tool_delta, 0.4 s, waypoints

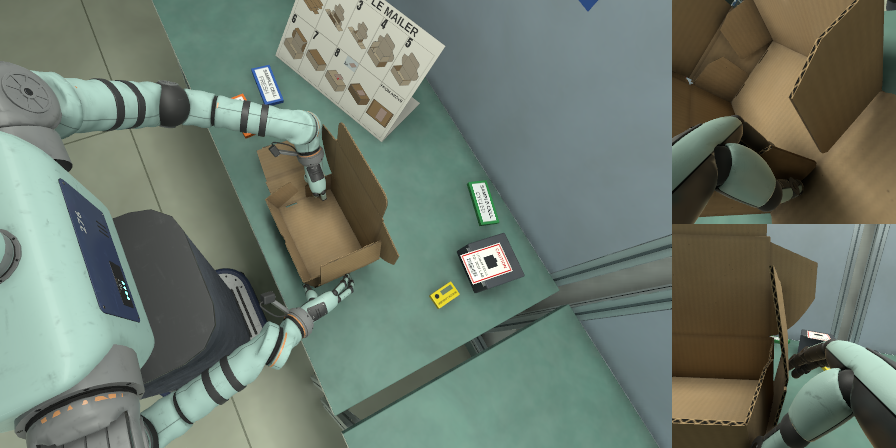R 90 888 169, 15 71 69, 94 -32 13, 81, tips 12 -12 103, 18 88 104, 3 90 105. L 65 957 418, 9 100 4, -43 0 90, 0, tips 11 -31 104, 15 -41 105, 3 -42 105. Base. Camera 971, 12 94 33, 99 -12 0

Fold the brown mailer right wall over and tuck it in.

R515513502496499478492t501503501i501493502m500500500 L501500514500501500500t504484495i501509496m500503498 B500500500
